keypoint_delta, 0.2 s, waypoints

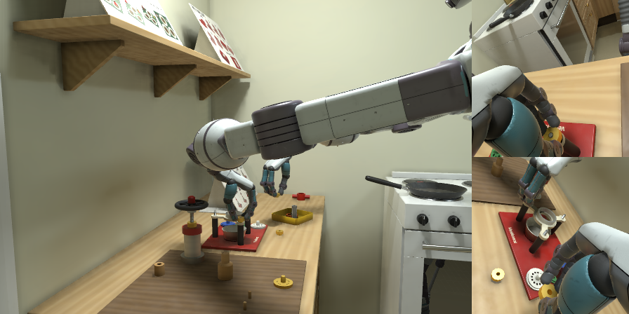R 156 313 1486, 0 100 0, -86 0 -51, 17, tips 21 38 153, 34 76 154, 8 75 154. L 13 343 1250, 1 100 1, -93 1 -38, 17, tips 22 -39 153, 33 -77 154, 9 -76 154. Base. Camera 457, 0 12 99, 100 1 0

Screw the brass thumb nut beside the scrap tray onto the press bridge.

R501499500487499492511499507t502512497i499494499m500496498 L502499501511500504486501488t500487496i499504499m500506497 B500500500
